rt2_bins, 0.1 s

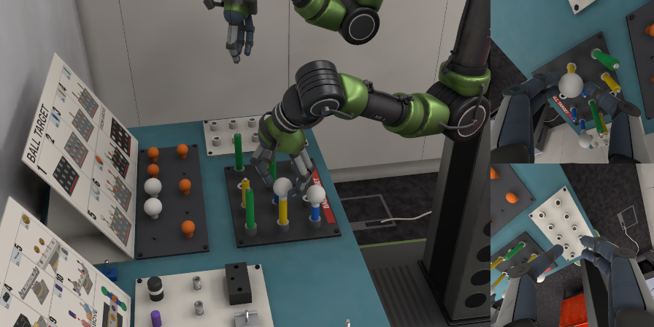R 498 -112 206, 0 0 -100, -45 -89 0, 26, tips 0 -22 146, 12 21 147, -12 21 147. L 465 296 118, 0 0 -100, 83 -56 0, 34, tips 0 26 144, 12 -26 146, -12 -26 146. Base. Camera 616 1215 843, -7 -81 -59, -99 12 -4

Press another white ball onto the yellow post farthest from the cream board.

0 128 128 128 128 128 128 202 128 128 128 128 128 128 128 128 128 128 128 135 128 128 128 166 128 131 129 128 124 129 128 125 129 128 128 128
